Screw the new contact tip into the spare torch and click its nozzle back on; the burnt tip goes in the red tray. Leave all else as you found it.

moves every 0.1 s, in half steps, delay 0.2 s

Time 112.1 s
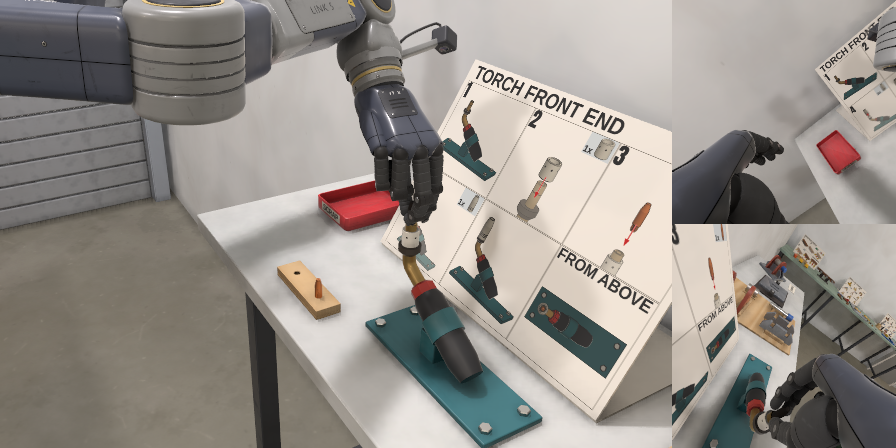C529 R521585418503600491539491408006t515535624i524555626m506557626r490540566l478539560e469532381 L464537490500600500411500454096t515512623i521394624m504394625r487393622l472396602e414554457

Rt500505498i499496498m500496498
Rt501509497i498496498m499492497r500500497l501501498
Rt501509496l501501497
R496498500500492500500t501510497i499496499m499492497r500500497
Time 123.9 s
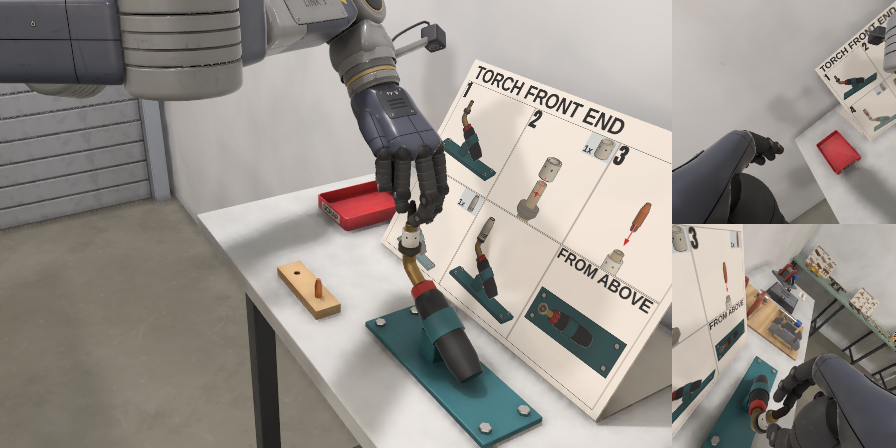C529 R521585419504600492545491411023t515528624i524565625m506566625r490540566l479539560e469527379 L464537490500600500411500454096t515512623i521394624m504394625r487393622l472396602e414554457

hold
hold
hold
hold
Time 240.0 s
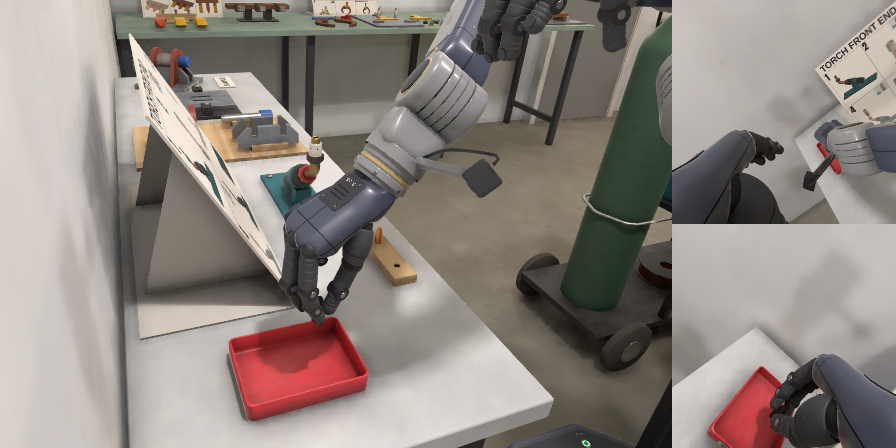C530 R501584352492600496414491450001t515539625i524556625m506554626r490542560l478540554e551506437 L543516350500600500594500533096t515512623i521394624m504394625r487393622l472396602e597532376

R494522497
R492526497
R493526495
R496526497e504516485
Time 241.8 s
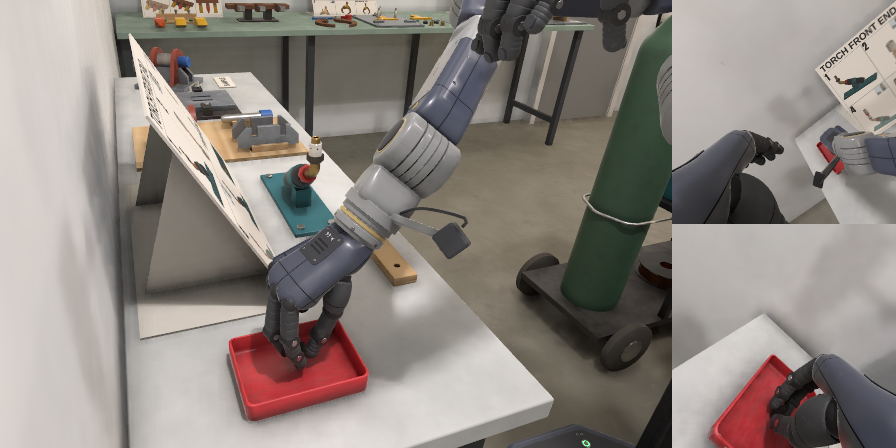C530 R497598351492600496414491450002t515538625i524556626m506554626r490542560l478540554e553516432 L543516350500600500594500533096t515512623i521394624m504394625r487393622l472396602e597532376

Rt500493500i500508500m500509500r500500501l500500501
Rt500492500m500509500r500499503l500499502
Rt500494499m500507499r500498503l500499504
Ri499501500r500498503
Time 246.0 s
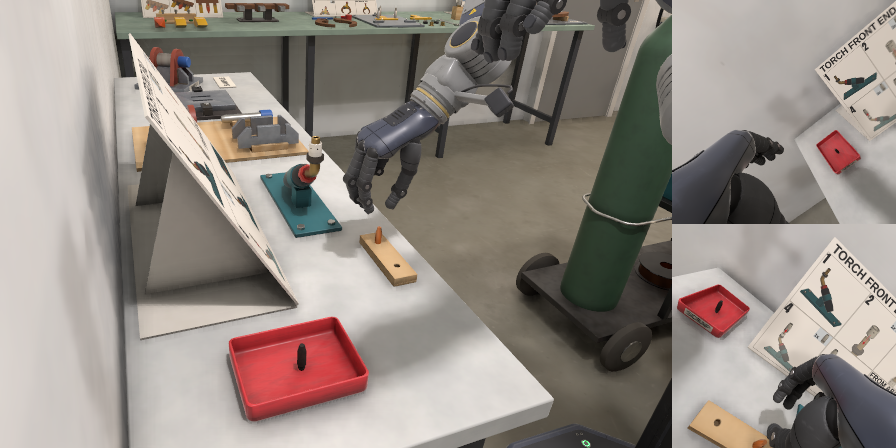C530 R520583409491600497407491464023t515528624i523565626m506566625r490540566l479539560e566496487 L543516350500600500594500533096t515512623i521394624m504394625r487393622l472396602e597532376

R508526513e503518508
R505520507500502500500
R503514504
R502508502
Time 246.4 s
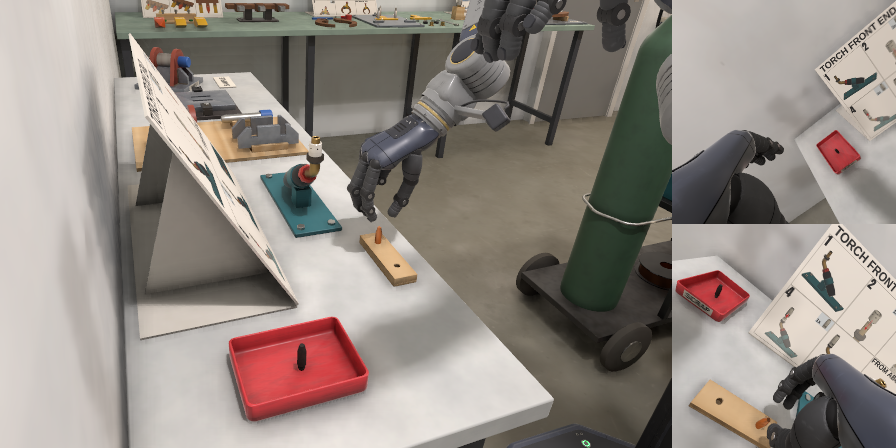C530 R522589414491600497407491465023t515528624i523565626m506566625r490540566l479539560e568501491 L543516350500600500594500533096t515512623i521394624m504394625r487393622l472396602e597532376

hold
hold
hold
R502504498
R502512498
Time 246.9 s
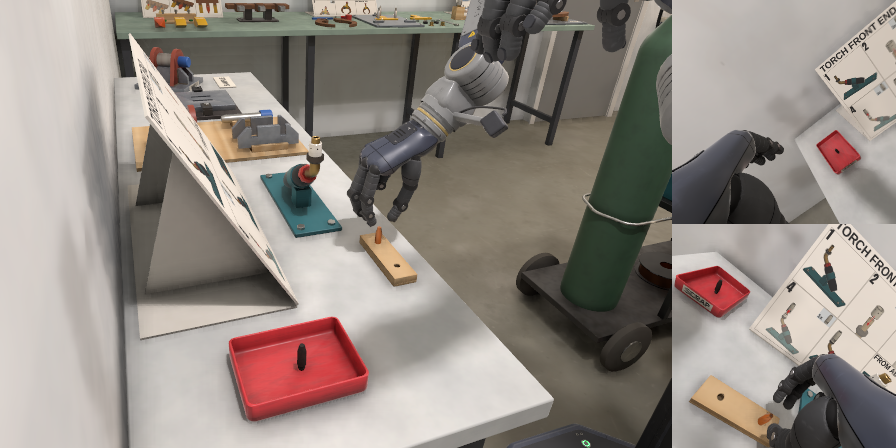C530 R522590414491600497406491466023t515528624i523565626m506566625r490540566l479539560e568503491 L543516350500600500594500533096t515512623i521394624m504394625r487393622l472396602e597532376

R504518497
R504520497
R503522496
R501520496
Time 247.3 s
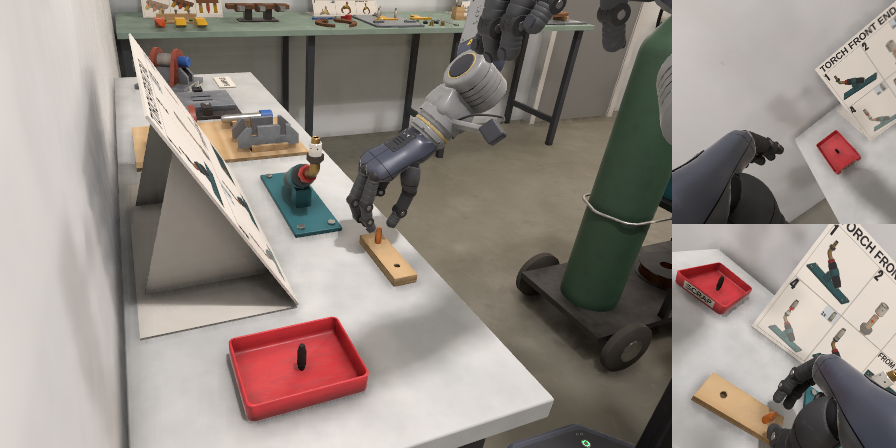C530 R522593414491600497406491466023t515528624i523565626m506566625r490540566l479539560e568505491 L543516350500600500594500533096t515512623i521394624m504394625r487393622l472396602e597532376

R504514497
R504508497
R502504500
hold
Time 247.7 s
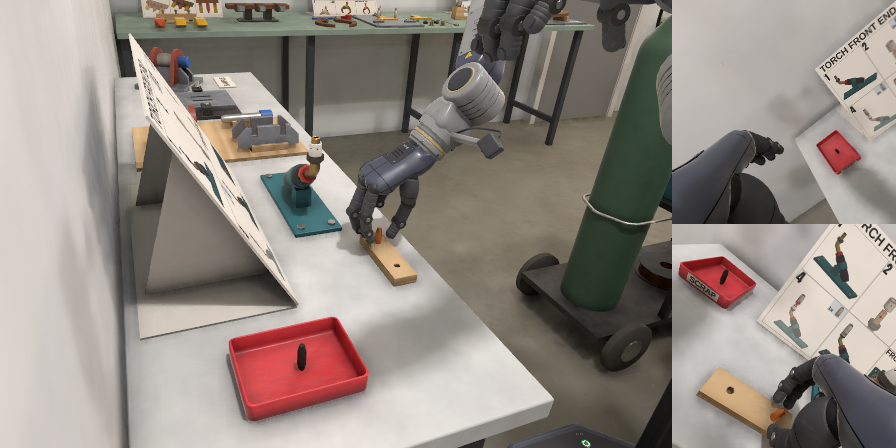C530 R522598413492600497406491466023t515528624i523565626m506566625r490540566l479539560e567510490 L543516350500600500594500533096t515512623i521394624m504394625r487393622l472396602e597532376

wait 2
Rt500504500i500495500m500495500
hold
Rt500504500i500494500m500495500
Rt500504500i500494500m500495500
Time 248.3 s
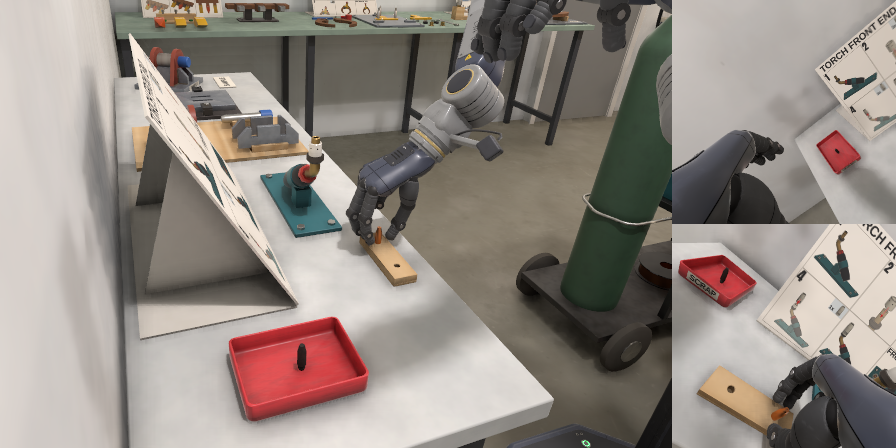C530 R522598413492600497406491466023t515528624i523565626m506566625r490540566l479539560e567511490 L543516350500600500594500533096t515512623i521394624m504394625r487393622l472396602e597532376

Ri500494500m500495500
Rt500503500i500494500m500495500
Rt500504500i500494499m500495500
Rt500504500m500495500
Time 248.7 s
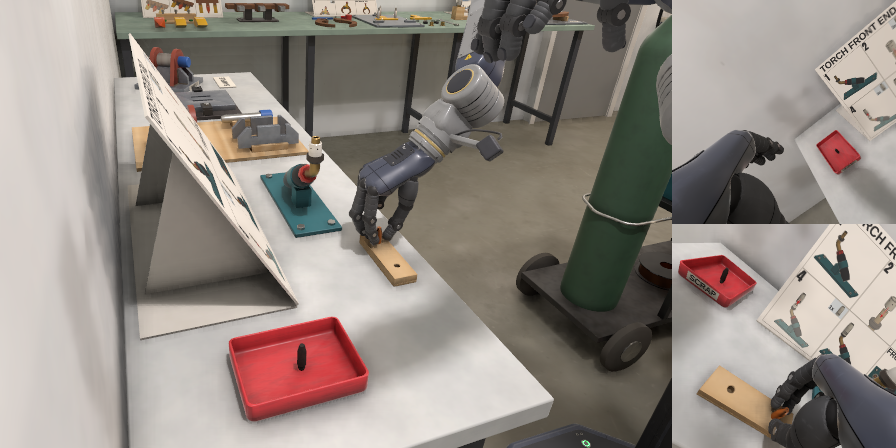C530 R522598413491600497406491466009t515534624i524557626m506558625r490540566l479539560e567511490 L543516350500600500594500533096t515512623i521394624m504394625r487393622l472396602e597532376

Rt501500500i500498500m500499500
Rt501504498i499497499m500498498r500501499l500500499
R504500497t501505498r500500497l500500497
Rt500507498i499496498m500497498
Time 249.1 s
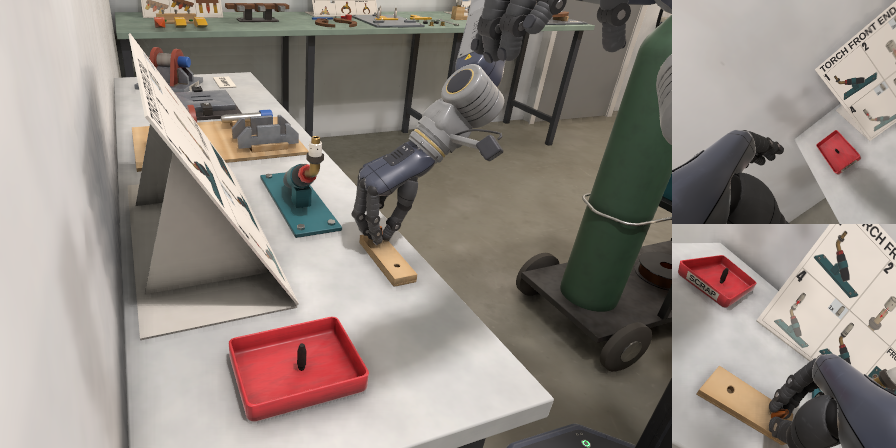C530 R522598413491600497406491466003t515535625i524552626m507554626r490540566l479539560e567511490 L543516350500600500594500533096t515512623i521394624m504394625r487393622l472396602e597532376

Rt500505499i500497499m500498499r500500497
Rl500501498
hold
Rr499501499
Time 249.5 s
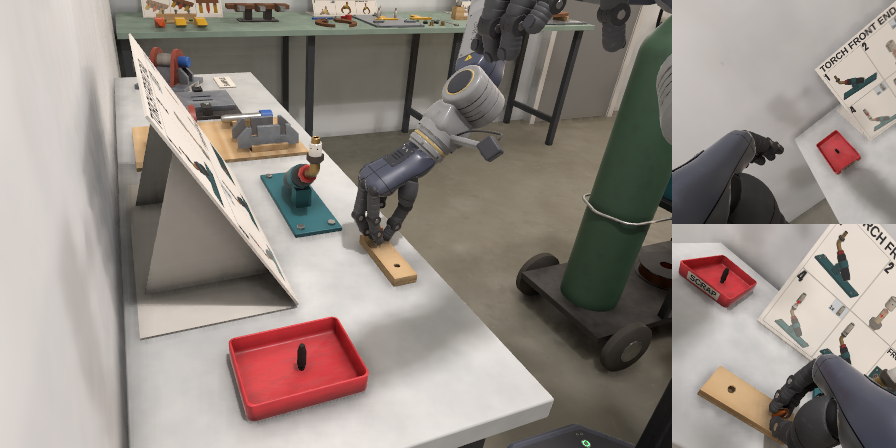C530 R522598413491600497406491466002t515536624i524552625m507554625r491540563l479539557e567511490 L543516350500600500594500533096t515512623i521394624m504394625r487393622l472396602e597532376

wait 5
Rt501505499r500501499l500500499
hold
hold
R502494500m499497499
R504488501e498484498
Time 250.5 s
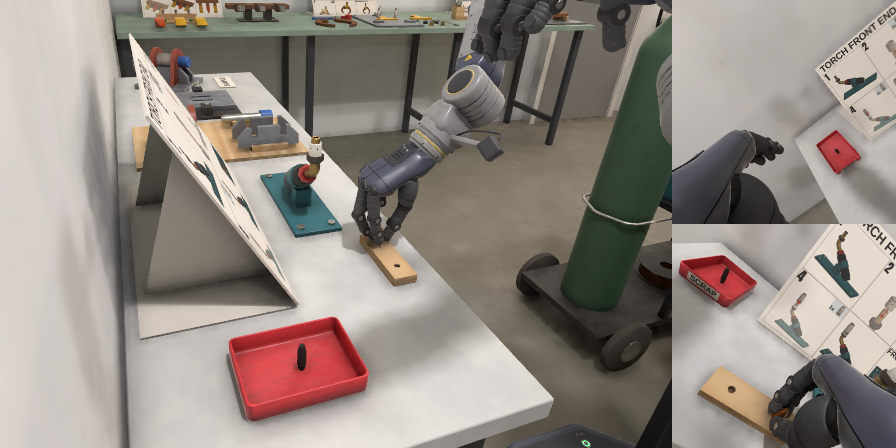C530 R522598413491600497406491466002t515536624i524551625m507554625r490542560l478540555e567511490 L543516350500600500594500533096t515512623i521394624m504394625r487393622l472396602e597532376

R504486499t501506498i499497499r500500499l501500499
R506484497
R504482497
R502478498
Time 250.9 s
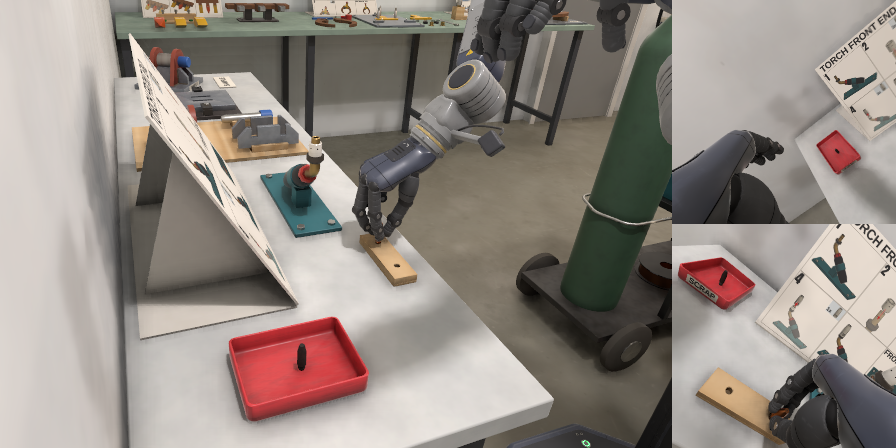C530 R522596413491600497406491466001t515537624i524551625m506554625r490542560l478540554e567509490 L543516350500600500594500533096t515512623i521394624m504394625r487393622l472396602e597532376

R502476498
R500474500
R498468500
R498460500e502458498
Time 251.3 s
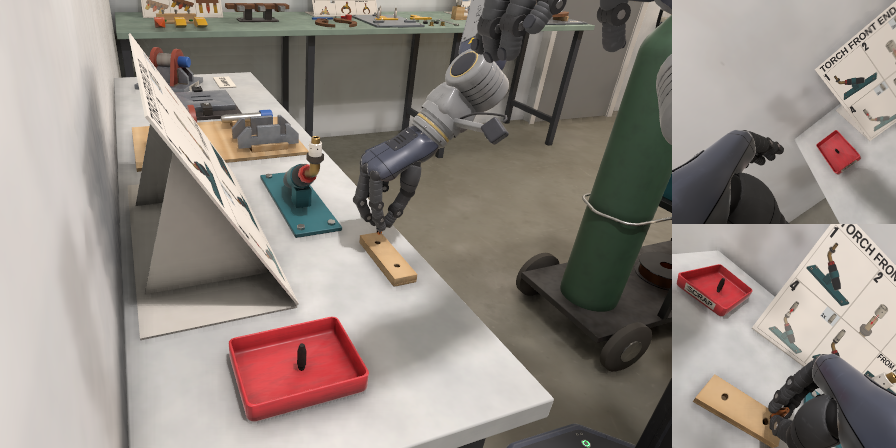C530 R522592413491600497406491466000t515537624i524551625m506554625r490541559l479540554e567505490 L543516350500600500594500533096t515512623i521394624m504394625r487393622l472396602e597532376

R500454502e503452496
R500450502e508454499
R499446504e515470510
R499442506e521488519
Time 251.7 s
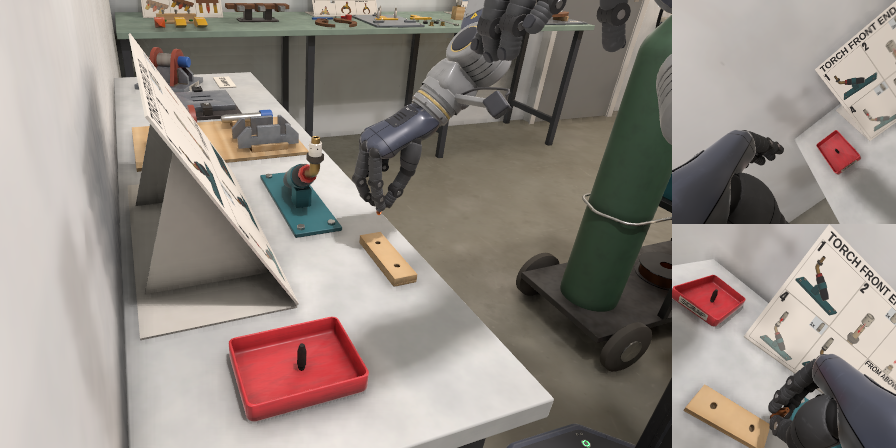C530 R521583414491600497406491466000t515537624i524551625m506554625r490541559l479540554e568497490 L543516350500600500594500533096t515512623i521394624m504394625r487393622l472396602e597532376

R499440506e521502521
R497440504e519506520
R492440503e517512520
R488442504e514506516
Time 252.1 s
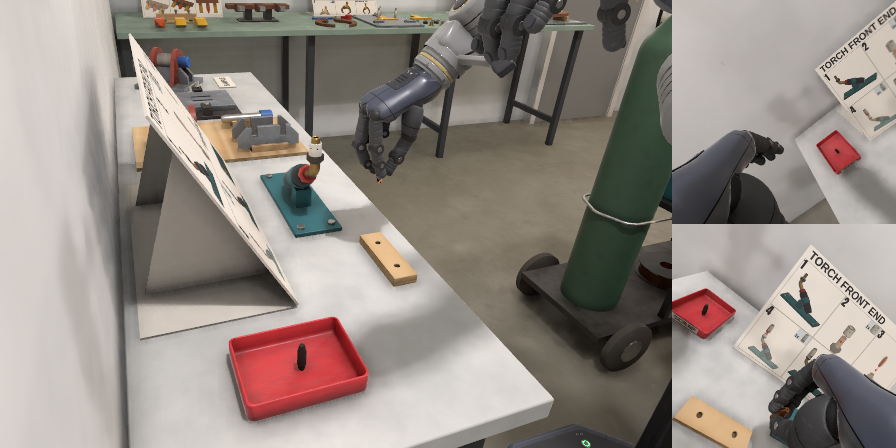C530 R520572415491600497406491466000t515537624i524551625m506554625r490541559l479540554e573493495 L543516350500600500594500533096t515512623i521394624m504394625r487393622l472396602e597532376

R481448511e512508513
R474452520e511504511
R467462525e509498507
R460474530t500505499
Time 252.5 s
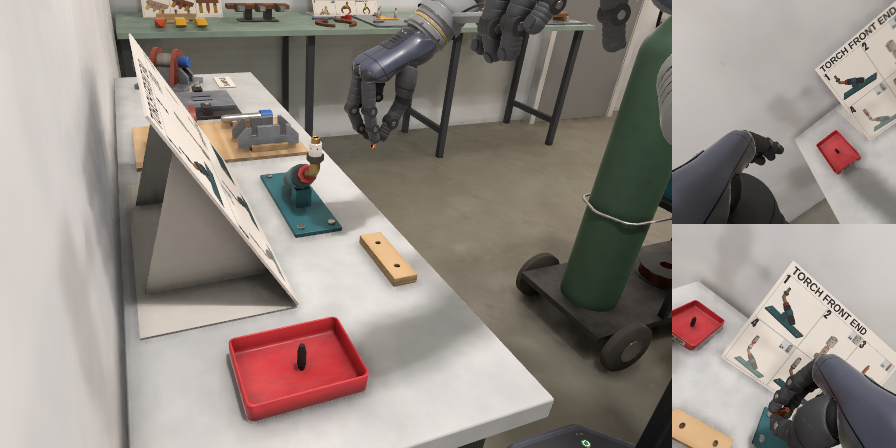C530 R516558417491600497406491466000t515537624i524551625m506554625r490541559l479540554e576494498 L543516350500600500594500533096t515512623i521394624m504394625r487393622l472396602e597532376

R456486530
R456494530
R459498528
R463498525
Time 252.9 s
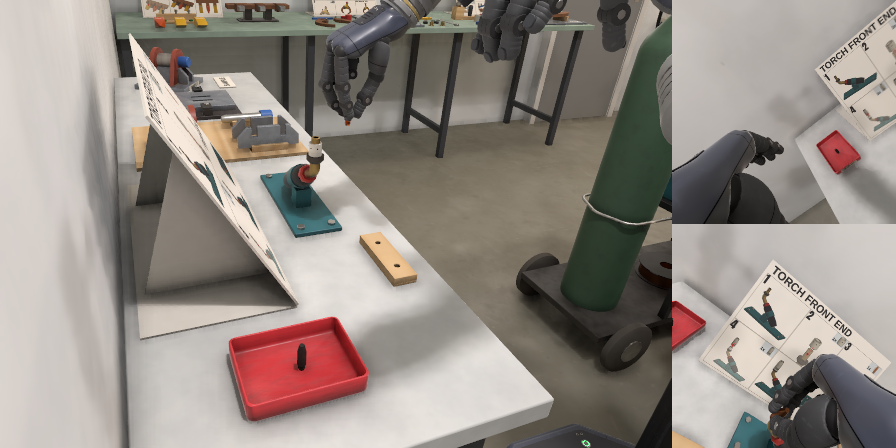C530 R507554424492600497406491466000t515537624i524551625m506554625r490541559l479540554e578494500 L543516350500600500594500533096t515512623i521394624m504394625r487393622l472396602e597532376

R468504520e493504495
R474510516e491506493
R483516510
R495520505
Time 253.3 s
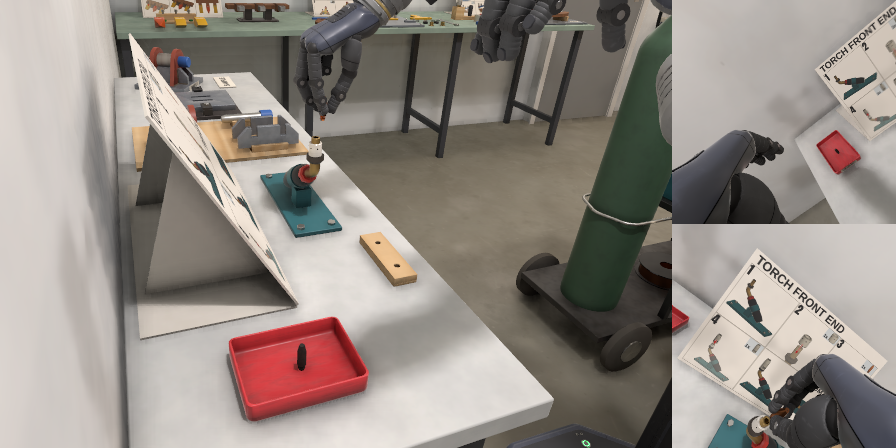C530 R499554429492600497406491466000t515537624i524551625m506554625r490541559l479540554e578496500 L543516350500600500594500533096t515512623i521394624m504394625r487393622l472396602e597532376

R502518502
R504512499
hold
R502500498
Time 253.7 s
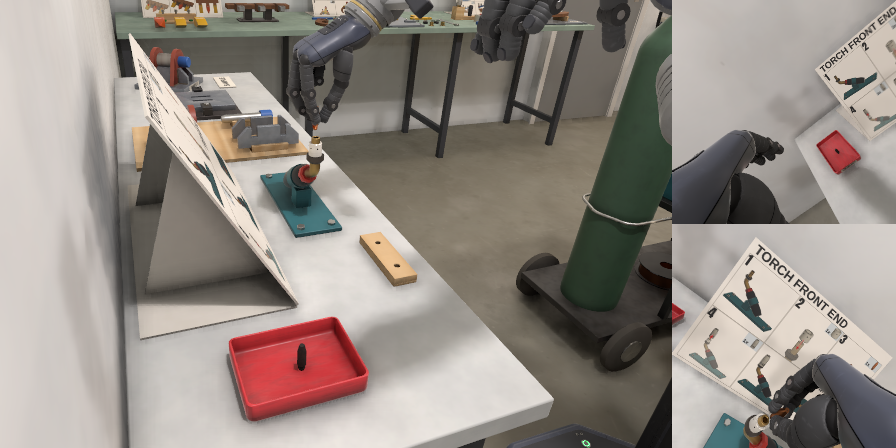C530 R496559430492600497406491466000t515537624i524551625m506554625r490541559l479540554e577499500 L543516350500600500594500533096t515512623i521394624m504394625r487393622l472396602e597532376

hold
hold
R504500499502500498500
R506502497
R503502496501500496500
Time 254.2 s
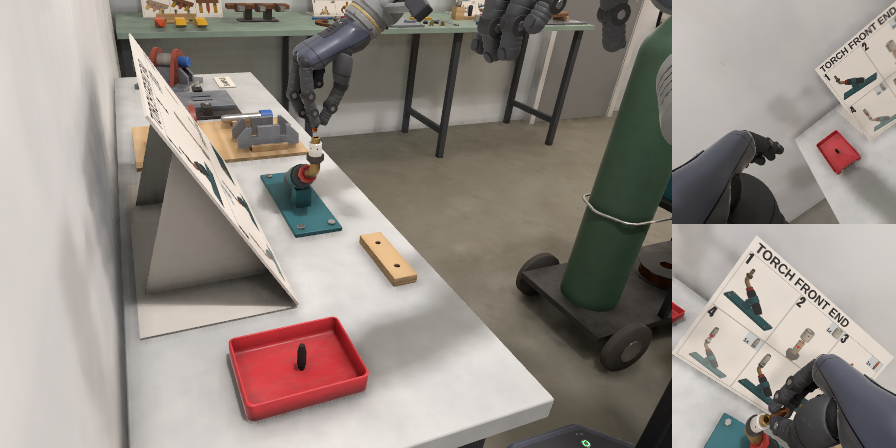C530 R496560430491600497406491466000t515537624i524551625m506554625r490541559l479540554e577499500 L543516350500600500594500533096t515512623i521394624m504394625r487393622l472396602e597532376

R503502496501500496500
R504502497501500496500
hold
hold
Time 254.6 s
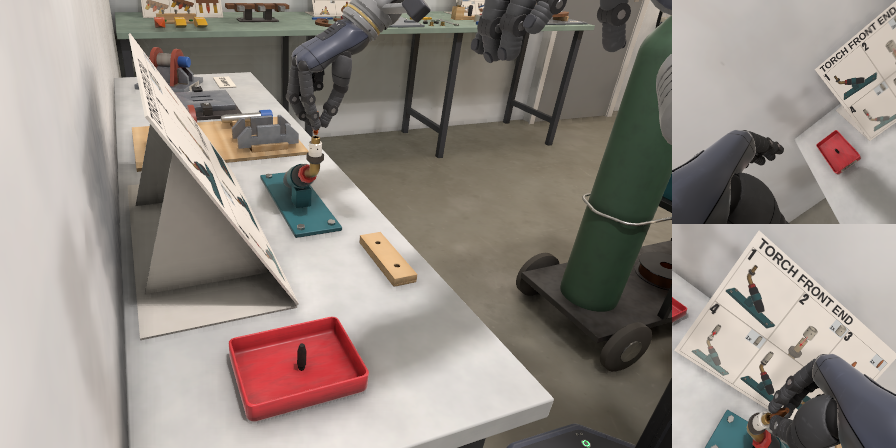C530 R496560430494600498406494466000t515537624i524551625m506554625r490541559l479540554e576499499 L543516350500600500594500533096t515512623i521394624m504394625r487393622l472396602e597532376

hold
R502500498
R502502498
R504504497
R504504499
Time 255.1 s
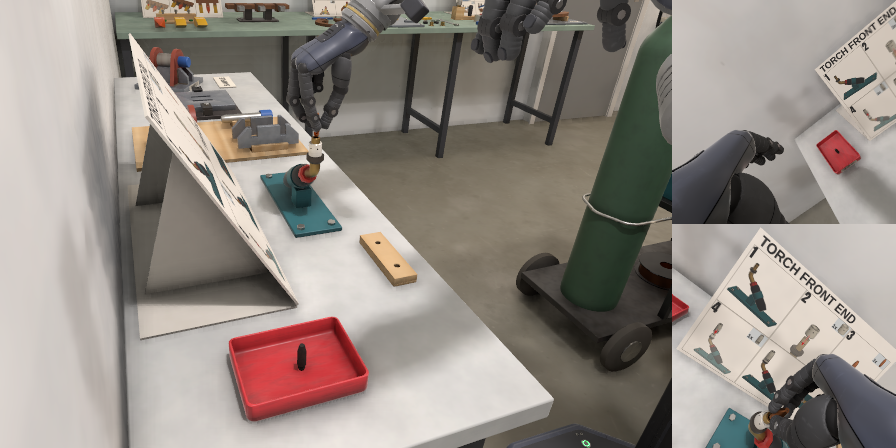C530 R497561430496600499406495466000t515537624i524551625m506554625r490541559l479540554e575499498 L543516350500600500594500533096t515512623i521394624m504394625r487393622l472396602e597532376

R504502499
R504502499
hold
hold
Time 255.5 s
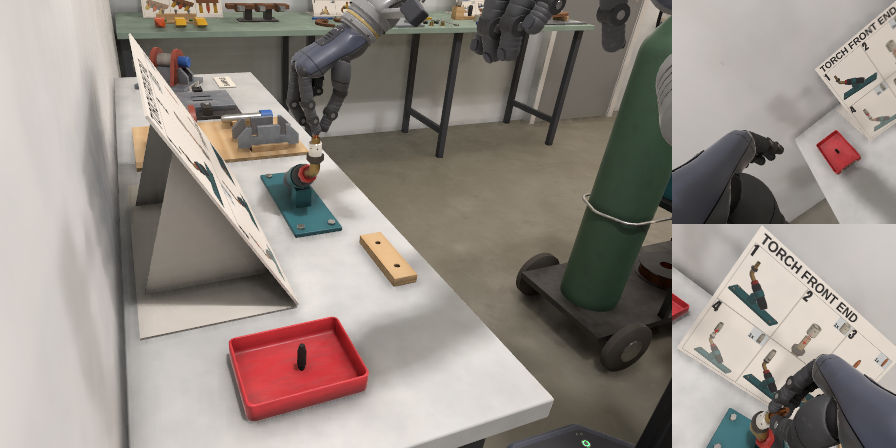C530 R497562430496600499406495466000t515538624i524551625m506554625r490541559l479540554e575500498 L543516350500600500594500533096t515512623i521394624m504394625r487393622l472396602e597532376

hold
R504500499502508498500
R504500499500518500500
R504500497500526500500e486486484
R504500497500532500500
